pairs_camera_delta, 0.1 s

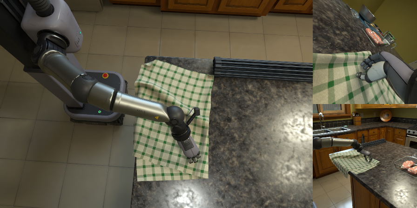R 139 180 821, 18 38 91, 40 81 -42, 19, tips 12 24 105, 18 55 105, 3 55 105, -10 55 102. Camera 1767, 0 -33 -95

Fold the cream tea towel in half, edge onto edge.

position x=+1 y=+2 z=+5 grip=+1 thumb thumb_x=+0 thumb_y=+0 thumb_z=+0 index index_x=+0 index_y=+0 index_z=+0 middle middle_x=-1 middle_y=+0 middle_z=+0 ring ring_x=+0 ring_y=+0 ring_z=+0
